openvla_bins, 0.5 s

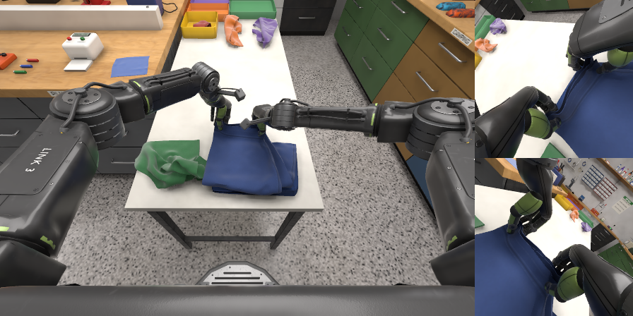R 76 -107 735, -4 45 89, -25 -87 43, 25, tips 15 27 125, 21 68 126, 4 67 125, -13 66 122, -28 68 109. L -59 -116 739, -12 78 62, -39 54 -75, 1, tips 16 -40 123, 22 -57 125, 4 -56 125, -12 -51 122, -27 -54 109. Base. Head 0 55. Camera 627, 0 -57 -82

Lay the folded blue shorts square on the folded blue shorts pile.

128 130 130 166 121 135 65 128 128 128 128 128 128 128 128 128 128 128 128 128 128 128 128 128 128 128 128 128 0 128 128 128 128 128 128 128 128 128 128 128 128 128 128 128 128 128 128 128 128
